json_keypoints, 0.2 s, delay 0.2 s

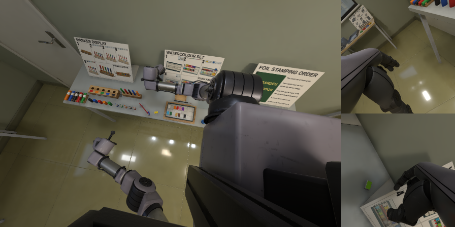R 346 -574 145, -35 -11 -93, 26 -97 2, 25, tips 15 19 124, 23 74 125, 5 43 75, -11 40 67, -27 37 59. L 622 -24 60, 0 0 -100, -100 0 0, 96, tips 15 12 123, 26 -105 124, 5 -106 125, -16 -106 122, -40 -102 103. Base. Camera 170 -51 888, 6 -31 -95, -98 -19 0
{"right": {"points": [387.4, -560.7, 256.3, 340.0, -552.4, 144.1, 351.6, -595.7, 145.0], "thumb": [15.1, 18.9, 124.0], "index": [22.9, 74.3, 125.4], "middle": [5.0, 43.2, 74.7], "ring": [-11.3, 39.8, 66.5], "little": [-27.0, 37.3, 59.2]}, "left": {"points": [622.0, -23.8, 179.8, 564.2, -23.9, 59.7, 680.2, -23.9, 59.9], "thumb": [15.0, 12.0, 123.1], "index": [25.9, -105.4, 124.4], "middle": [5.0, -106.2, 125.3], "ring": [-16.1, -106.3, 121.7], "little": [-39.7, -102.0, 103.2]}, "base": [0.0, 0.0, 0.000]}

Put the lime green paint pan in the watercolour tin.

{"right": {"points": [418.3, -600.1, 186.4, 369.0, -603.7, 74.8, 386.7, -644.9, 77.3], "thumb": [15.2, 18.8, 124.0], "index": [23.0, 74.3, 125.3], "middle": [5.0, 43.3, 74.5], "ring": [-11.3, 39.9, 66.2], "little": [-27.0, 37.4, 59.9]}, "left": {"points": [622.2, -23.5, 179.8, 564.1, -23.5, 59.8, 680.1, -23.5, 59.7]}}
